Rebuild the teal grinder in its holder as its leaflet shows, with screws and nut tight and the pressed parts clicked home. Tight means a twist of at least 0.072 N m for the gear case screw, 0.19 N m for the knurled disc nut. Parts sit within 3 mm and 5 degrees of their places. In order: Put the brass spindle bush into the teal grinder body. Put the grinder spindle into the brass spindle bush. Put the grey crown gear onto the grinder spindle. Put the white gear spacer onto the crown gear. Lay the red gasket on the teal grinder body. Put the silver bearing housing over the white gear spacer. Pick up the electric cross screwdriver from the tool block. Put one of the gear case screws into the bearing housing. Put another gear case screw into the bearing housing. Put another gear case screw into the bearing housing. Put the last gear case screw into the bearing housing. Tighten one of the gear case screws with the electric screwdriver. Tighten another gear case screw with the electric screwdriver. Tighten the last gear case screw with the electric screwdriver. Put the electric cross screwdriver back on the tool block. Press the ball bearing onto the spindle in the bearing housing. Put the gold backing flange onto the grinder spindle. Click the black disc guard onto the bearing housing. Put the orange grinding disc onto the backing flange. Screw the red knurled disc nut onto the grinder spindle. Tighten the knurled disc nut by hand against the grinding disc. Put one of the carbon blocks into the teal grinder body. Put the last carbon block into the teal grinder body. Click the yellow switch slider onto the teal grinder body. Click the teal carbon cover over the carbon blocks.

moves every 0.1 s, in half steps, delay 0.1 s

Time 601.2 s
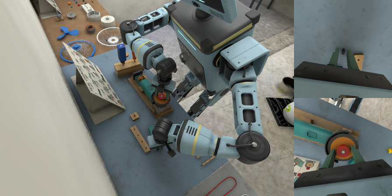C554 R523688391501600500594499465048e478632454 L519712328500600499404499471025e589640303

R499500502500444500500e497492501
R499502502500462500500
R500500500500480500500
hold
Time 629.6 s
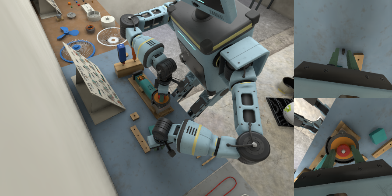C554 R523689391500600500498500400049e479624453 L518712328499600499404499471025e589640303

R500502500500394500500
R498500499500394500500e500498500
R500500500500394500500
R500500500500392500500
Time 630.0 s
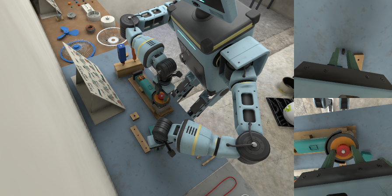C554 R523689391500600500571500429049e479624453 L519712328500600499404499471025e589640303

R500500500500396500500
R500500500500406500500e500496500
R500500500500420500500
R500500500500442500500
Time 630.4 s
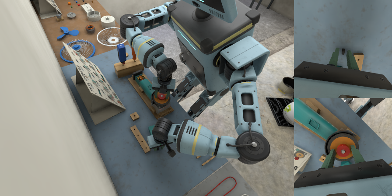C554 R523689391500600500599500487049e479624453 L518712328500600499404499471025e589640303

R500500500500462500500
R500500500500480500500
hold
hold
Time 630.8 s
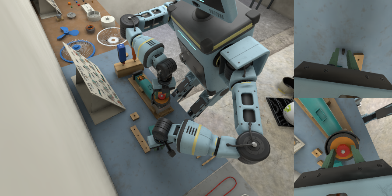C554 R523689391500600500598500519049e479624453 L519712328500600499404499471025e589640303

R501498498500502500495
R501496498
R500496500500500500496
hold
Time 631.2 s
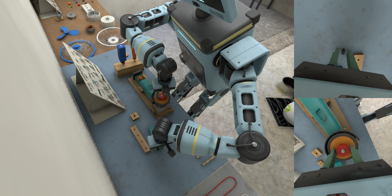C554 R523688391500600500598500519040e479624453 L519712328500600499404499471025e589640303

R500500500500500500496
hold
R500500500500500500496
R500500500500500500505
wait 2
R500500500500506500500
R500502500500514500500
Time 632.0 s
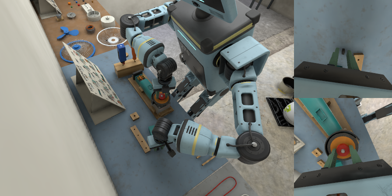C554 R523688391500600500598500519039e479624453 L519712328500600499404499471025e589640303

R500502500500524500500
R500502500500534500500
R500502500500542500500e501496498
R500502500500548500500
